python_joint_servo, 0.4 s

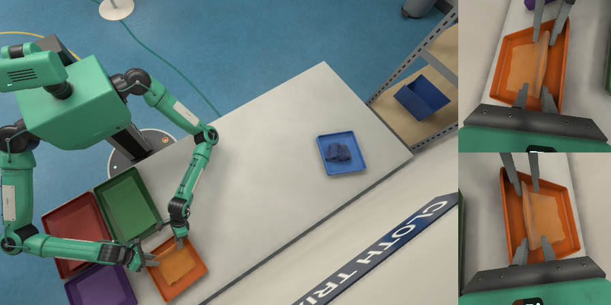R joints 59 35 -72 91 -123 46 133, 707 -79 819, 49 49 -73, 81 6 58, 27. L joints 45 25 -53 93 41 -59 -44, 701 42 821, 54 -45 -71, -81 -6 -58, 27. Torso joints 596. Base. Camera 834 250 2015, -31 17 -94, 53 85 -1
right.servo_j([1.022, 0.608, -1.255, 1.594, -2.141, 0.811, 2.313])
right.gripper.move(0.027)
left.servo_j([0.777, 0.434, -0.919, 1.629, 0.714, -1.024, -0.768])
left.gripper.move(0.027)
torso.move(0.596)
base.move(0.000, 0.000, 0.000)

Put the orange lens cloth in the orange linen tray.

right.servo_j([1.081, 0.637, -1.262, 1.630, -2.033, 0.907, 2.321])
left.servo_j([0.807, 0.463, -0.895, 1.667, 0.825, -1.114, -0.760])
